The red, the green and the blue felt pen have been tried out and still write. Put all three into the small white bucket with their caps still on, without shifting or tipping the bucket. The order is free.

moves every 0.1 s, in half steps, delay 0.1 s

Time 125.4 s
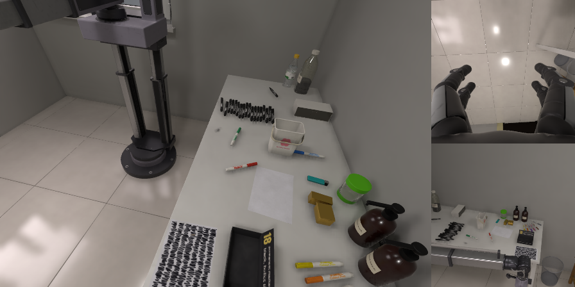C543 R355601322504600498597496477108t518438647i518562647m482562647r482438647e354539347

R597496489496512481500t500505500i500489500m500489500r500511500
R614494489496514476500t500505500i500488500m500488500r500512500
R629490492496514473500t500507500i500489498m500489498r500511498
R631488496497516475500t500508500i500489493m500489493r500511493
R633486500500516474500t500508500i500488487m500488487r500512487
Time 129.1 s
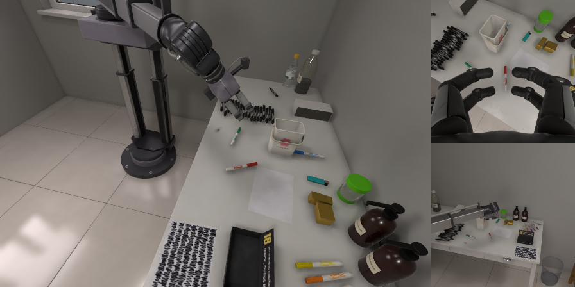C543 R528587383561577519531500405028t518478631i518522631m482522631r482478630e477540392

R500524500e501524498
R502536501e501534498
R500544500e503542499
R500552500e503546499
R500558500e507544500
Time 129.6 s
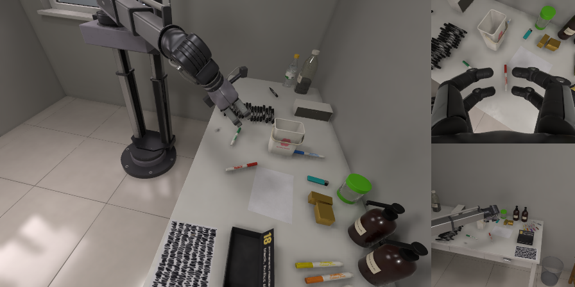C543 R528595383561577519531500405028t518478631i518522631m482522631r482478630e477549392

R500556500e507544500
R500554500e503544499
R500552500e501544498
R500556500502500497500e503546499
R500554500e503544499
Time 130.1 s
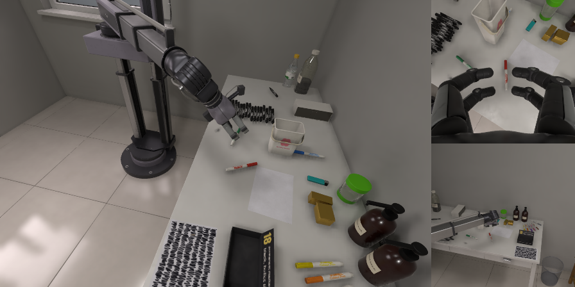C543 R528607383559578519531500405028t518478631i518522631m482522631r482478630e477559392

R500554500e501544498
R500552500e500544500
R500552500e500546500
R501552498e500544500
R500552500e500546500
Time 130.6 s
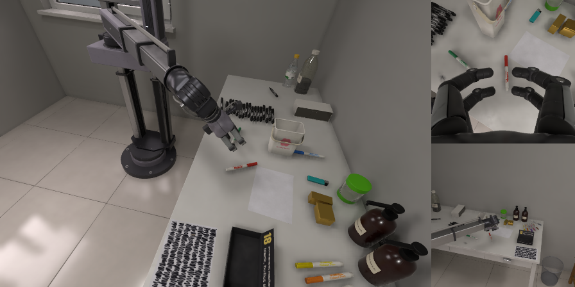C543 R528620383559578519531500405028t518478631i518522631m482522631r482478630e478572392

R500552500e500544500
R500554500e502546501
R500556500e502546501
R500554500e500546500
R500552500e500546500
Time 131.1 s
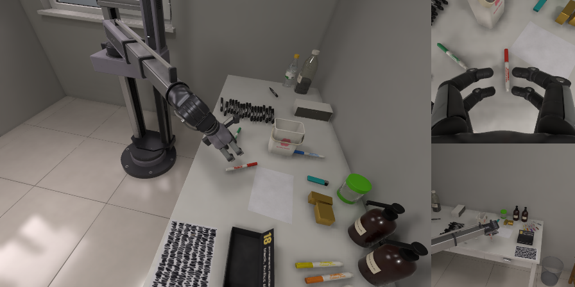C543 R528634383559578519531500405028t518478631i518522631m482522631r482478630e478587392

R498550499e500544500
R500552500e500546500
R500546500e497546501
R500536500e496542500
R498524499e496526500
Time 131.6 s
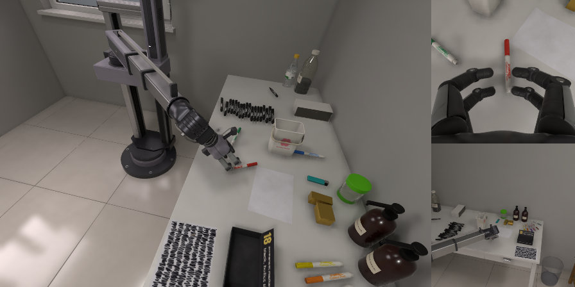C543 R528645383560577520531500405028t518478631i518522631m482522631r482478630e477599392

R500510500e500512500
hold
hold
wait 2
R502500497
R504502493
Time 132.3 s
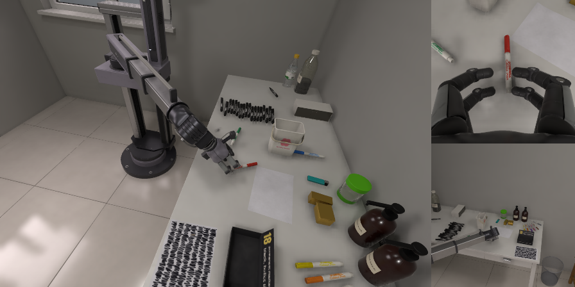C543 R528648383561577520531500405028t518478631i518522631m482522631r482478630e477600391

R508506488498500503500
R509510489497500508500
R507516493497500512500
R504520498495500516500
R503522499494500517500
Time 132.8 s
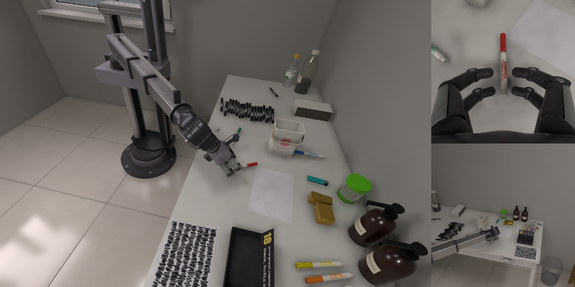C543 R529650380556580518531500405028t518478631i518522631m482522631r482478630e481600390

R503520499495500518500
R502516501496500514500
R502512501495500511500
R500508500497502508500
R500506500
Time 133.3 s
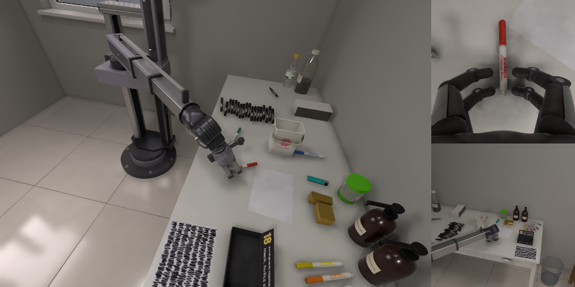C543 R529655380544589514531500405028t518478631i518522631m482522631r482478630e488600392

R500504500499500502500
hold
hold
hold
Rt500506500i500495500m500496501r500504501
hold
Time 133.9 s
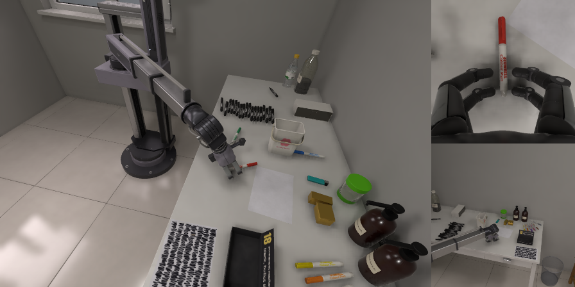C543 R529655380543589513531500405028t518478631i518522631m482522629r482479629e488600392

Ri500495500
Rt500503500i500495500m500497502r500503502
Ri500495500m500497502r500503502
Rt500503500i500495500m500497502r500503502
Rt500503499i500495500m500496501r500503501
